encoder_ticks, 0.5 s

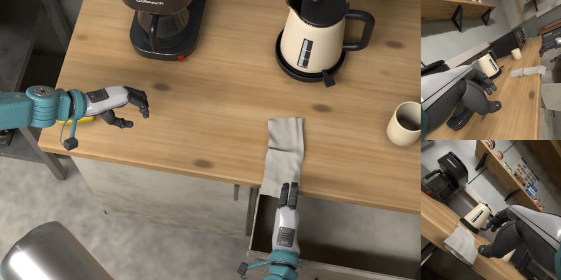R joints 27 82 -71 133 -59 -67 121, 444 -329 959, 80 -3 -60, 60 -2 80, 45, tips 15 17 124, 24 77 125, 7 77 125. L joints 132 28 -141 102 54 8 78, 539 36 1063, 4 -43 -90, -67 66 -35, 26, tips 15 -26 124, 24 -67 126, 7 -67 125. Torso joints 307. Camera -5 -269 2344, 37 9 -92, 19 -98 -2
2350,2979,1237,3564,1374,1284,3425,45,15,17,124,24,77,125,7,77,125,3552,2369,444,3213,2662,2135,2932,26,15,-26,124,24,-67,126,7,-67,125,307

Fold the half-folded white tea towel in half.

2298,2807,1206,3374,1177,1208,3492,46,15,16,124,24,77,125,7,77,125,3552,2368,445,3213,2662,2135,2932,26,15,-26,125,24,-68,125,7,-67,125,307
